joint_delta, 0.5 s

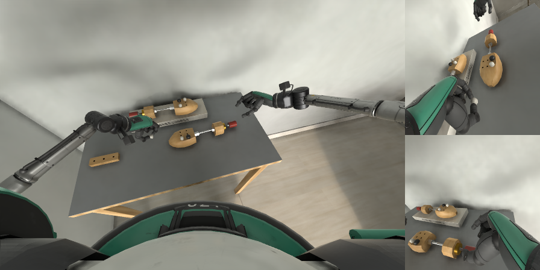R joints 79 53 -111 75 -10 32 142, 535 -174 924, -21 72 -66, 96 28 0, 34, tips 15 13 124, 15 80 126, 6 44 74, -10 40 66, -21 39 59. L joints 5 54 -23 111 58 -51 -12, 426 226 870, 1 -1 -100, -77 64 -2, 4, tips 18 -33 107, 19 -59 108, 6 -45 65, -10 -43 57, -22 -41 52. Torso joints 348. Base. Head 0 54. Camera 87 0 1392, 55 0 -83, 0 -100 0

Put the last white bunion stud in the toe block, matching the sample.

R500500500500500500500501t500500500i501500500m500500499l500500500 L680315369409421405492496t501497498i501504498m500500501r500500500l500500500 B500500500
